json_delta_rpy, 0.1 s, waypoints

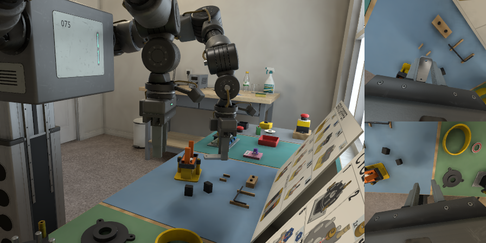R 440 -139 160, 0 0 -100, 11 -99 0, 30. L 555 97 86, 1 2 -100, 35 -94 -1, 29. Base. Camera 654 -676 361, -28 93 -23, 95 30 4

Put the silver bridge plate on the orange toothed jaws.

{"right": {"position": {"x": 0.0, "y": 0.1, "z": 0.1}, "rotation": {"roll": -0.1, "pitch": -0.1, "yaw": 0.0}}, "left": {"position": {"x": -19.4, "y": 1.8, "z": 5.2}, "rotation": {"roll": -1.1, "pitch": 0.5, "yaw": -6.1}, "grip": 0.00}, "base": {"forward": 0.6, "left": 0.0, "turn_left": -0.1}}
